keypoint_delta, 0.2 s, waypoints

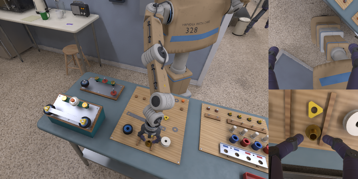R 79 725 344, 0 100 0, 97 0 -24, 34, tips 0 -26 146, 0 25 147. L 647 311 765, 0 100 0, -93 0 -37, 126, tips 0 75 146, 0 -74 147. Base. Camera 1653, 0 71 70, 100 0 0

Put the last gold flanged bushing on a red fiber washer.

R500511500500501499500501500t500500500i500501500 L500501500 B500500500
